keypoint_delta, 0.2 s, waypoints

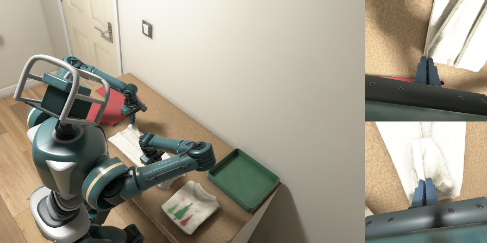R -36 1044 817, 17 97 17, 66 -24 71, 4. L -189 1042 1109, 1 100 0, -68 1 -73, 3. Base. Camera 1097, 6 67 74, 100 -9 0

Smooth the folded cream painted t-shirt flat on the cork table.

R509494507495501496501499503 L506501506502500502495500496
